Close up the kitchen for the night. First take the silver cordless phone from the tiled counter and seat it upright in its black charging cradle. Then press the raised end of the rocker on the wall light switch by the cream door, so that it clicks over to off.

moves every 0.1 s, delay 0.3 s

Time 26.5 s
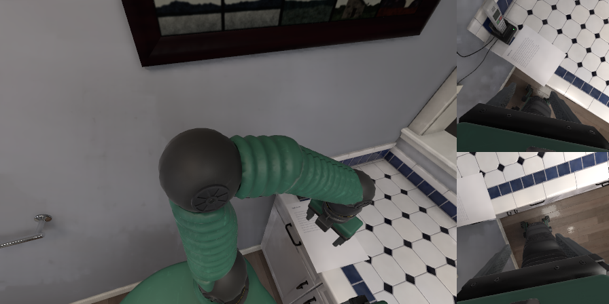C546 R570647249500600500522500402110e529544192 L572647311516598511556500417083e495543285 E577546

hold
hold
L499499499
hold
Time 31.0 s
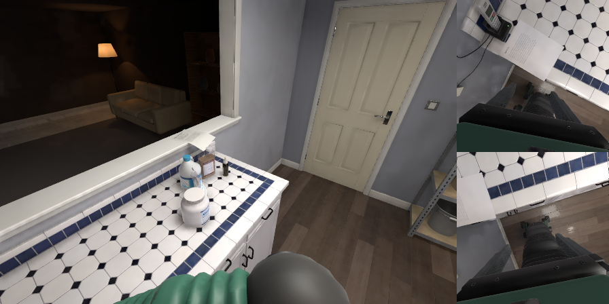C531 R451653273500600500573500568110e521550267 L400653243485598509549500587083e459550186 E457531

E554511
hold
hold
hold
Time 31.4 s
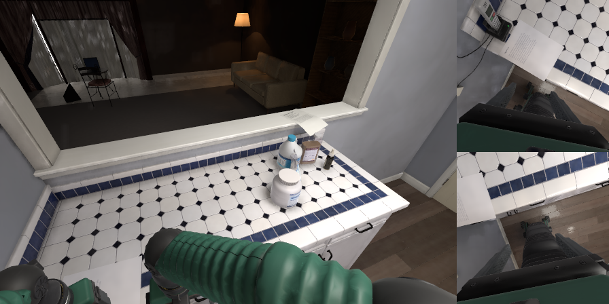C536 R480651293500600500597500525110e538548254 L420650290491598515585500553083e446547213 E485537

hold
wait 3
B500499497
B500497492
B499494485
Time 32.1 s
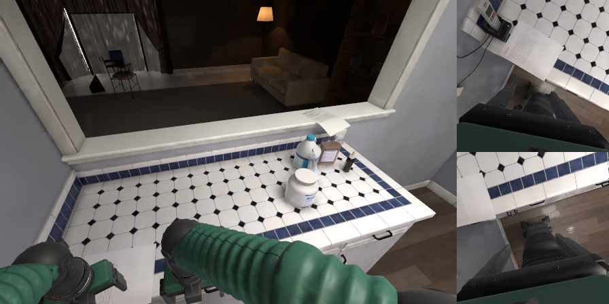C537 R484650294500600500598500520110e540547252 L424650295492598516588500548083e445547216 E488537

B498491478
B498487471
B498484464
B497482458
